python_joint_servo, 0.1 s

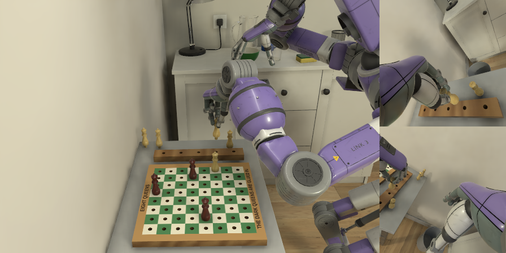R joints 132 49 -49 129 -97 115 -109, 438 -159 248, 0 0 -100, 100 0 0, 96, tips 15 -12 123, 21 106 124, 4 106 125, -13 107 122. L joints 105 33 -48 108 72 -81 2, 548 28 125, 11 -4 -99, -50 86 -9, 4, tips 15 -36 124, 24 -56 125, 6 -54 126, -10 -42 57. Torso joints 255. Base. Camera 500 913 581, 13 -87 -47, -99 -12 -4
right.servo_j([2.297, 0.850, -0.847, 2.254, -1.689, 2.009, -1.896])
right.gripper.move(0.096)
right.move_thumb(0.015, -0.012, 0.123)
right.move_index(0.021, 0.106, 0.124)
right.move_middle(0.004, 0.106, 0.125)
right.move_ring(-0.013, 0.107, 0.122)
left.servo_j([1.828, 0.569, -0.836, 1.879, 1.263, -1.421, 0.038])
left.gripper.move(0.004)
left.move_thumb(0.015, -0.036, 0.124)
left.move_index(0.024, -0.056, 0.125)
left.move_middle(0.006, -0.054, 0.126)
left.move_ring(-0.010, -0.042, 0.057)
torso.move(0.255)
base.move(0.000, 0.000, 0.000)

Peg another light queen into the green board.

left.servo_j([1.837, 0.671, -0.759, 1.915, 1.371, -1.467, -0.004])
left.gripper.move(0.000)
left.move_thumb(0.016, -0.044, 0.122)
left.move_index(0.023, -0.051, 0.124)
left.move_middle(0.006, -0.049, 0.123)
left.move_ring(-0.010, -0.043, 0.056)
